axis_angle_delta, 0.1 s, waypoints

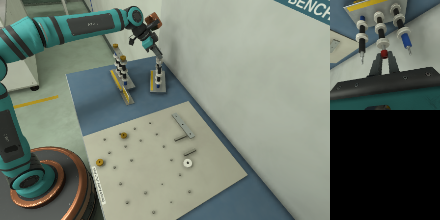R 855 -43 189, 49 -38 -78, 61 79 0, 17. Base. Camera 304 -654 701, 48 45 -75, 76 -64 10

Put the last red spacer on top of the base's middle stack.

position: 0.0 0.0 -0.3; rotation: -0.50 -0.35 -0.79 0.3; gripper: 0.0
base: 0.0 0.0 -0.1
